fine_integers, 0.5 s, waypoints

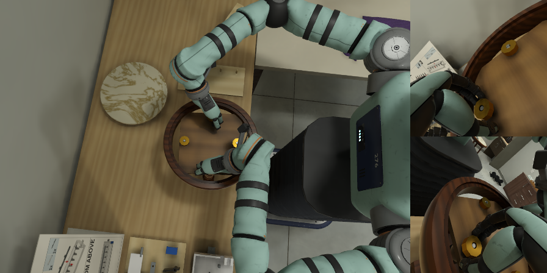R 483 -93 986, 0 1 -100, -64 77 1, 36, tips 12 15 104, 20 63 105, 6 64 105. L 466 61 986, 0 0 -100, -94 -34 0, 36, tips 13 -15 105, 20 -63 105, 6 -63 105. Base. Camera 484 191 1841, 1 -25 -97, -99 -11 2
48305,-9258,98627,-10710,29501,152,3585,1225,1506,10419,1966,6318,10535,568,6385,10547,46580,6102,98631,25694,-17979,5,3574,1252,-1487,10489,1996,-6322,10477,558,-6320,10533,0,0,0

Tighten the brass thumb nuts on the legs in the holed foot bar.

48247,-9232,98644,-10234,29714,127,1831,1225,2606,10419,1966,5218,10535,568,5185,10547,46520,6123,98683,25489,-18348,42,1739,1250,-2781,10491,1996,-5322,10577,561,-5201,10536,0,2,0
